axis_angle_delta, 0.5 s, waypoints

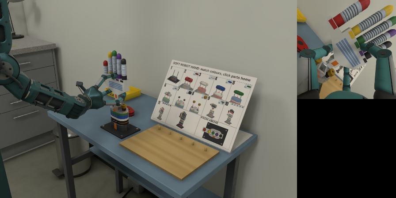R 470 -60 199, 97 -22 14, -26 -83 49, 75, tips 0 -45 152, 41 24 152, -39 22 152. Base. Camera -374 -760 590, 78 50 -38, 54 -84 -1

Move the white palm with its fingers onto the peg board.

position: -0.4 -0.5 1.8; rotation: 0.72 0.69 0.00 7.1; gripper: 6.0; thumb: 0.0 1.8 -0.4; index: -2.6 -1.5 -0.8; middle: 2.4 -1.4 -0.7
